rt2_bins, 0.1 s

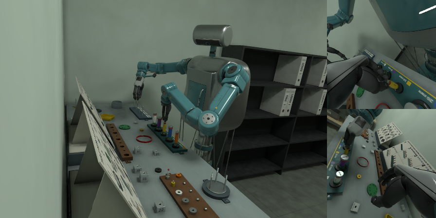R 401 -245 192, 0 0 -100, 61 79 0, 43, tips 15 18 124, 24 76 125, 6 76 125. L 302 -2 120, 0 0 -100, 25 97 0, 8, tips 14 -33 125, 24 -52 125, 6 -59 125. Base. Camera 837 1117 514, -40 -88 -26, -91 39 10

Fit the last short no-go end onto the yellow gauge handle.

0 128 123 128 128 128 126 141 128 128 128 128 128 128 128 128 128 130 133 138 128 128 134 167 128 132 129 129 123 128 128 123 129 128 128 128
